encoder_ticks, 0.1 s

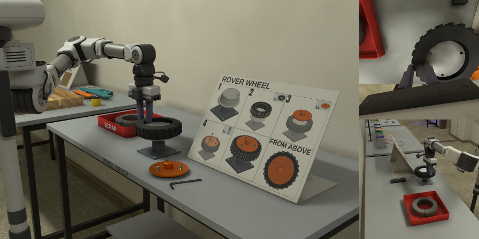R joints -39 109 79 125 69 90 -95, 574 -166 109, 2 4 -100, 12 -99 -4, 29. Torso joints 550. Base. Camera -200 -1178 438, 66 71 -25, 73 -68 0
1608,3285,2944,3476,2838,3074,962,29,550,0,0,2048

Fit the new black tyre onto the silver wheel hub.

1608,3286,2944,3475,2838,3074,962,44,550,0,0,2048
